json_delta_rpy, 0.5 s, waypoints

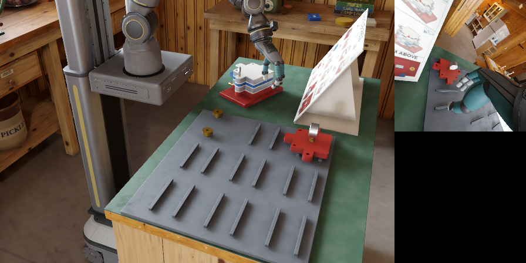R 530 -81 157, -2 -1 -100, 76 -65 -1, 38, tips 12 14 105, 18 65 106, 4 65 106. Base. Camera 728 -1112 657, -32 77 -55, 92 38 -1

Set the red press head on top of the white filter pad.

{"arm": {"position": {"x": 128.0, "y": -70.0, "z": -39.9}, "rotation": {"roll": 0.5, "pitch": -1.4, "yaw": 37.1}, "grip": 0.47, "thumb": {"thumb_x": 0.0, "thumb_y": 0.2, "thumb_z": 0.0}, "index": {"index_x": 0.0, "index_y": -0.1, "index_z": 0.0}}}
